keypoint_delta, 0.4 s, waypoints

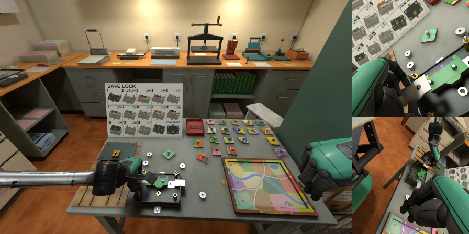R 289 313 155, 0 100 0, -100 0 8, 0, tips 15 59 118, 24 48 125, 5 40 120, -10 42 60, -21 41 54. L -144 515 299, 1 100 1, -5 2 -100, 15, tips 17 -26 107, 17 -67 108, 6 -44 68, -10 -41 61, -22 -40 55. Base. Head 6 34. Camera 1395, 0 60 80, 100 1 0

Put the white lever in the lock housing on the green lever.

R500500500500500500500500499t501496502i498496498m501505503r500500500l499499499 L552501509501499514499500487t500498498i501504498m500500500r500500500l500500500 B500500500
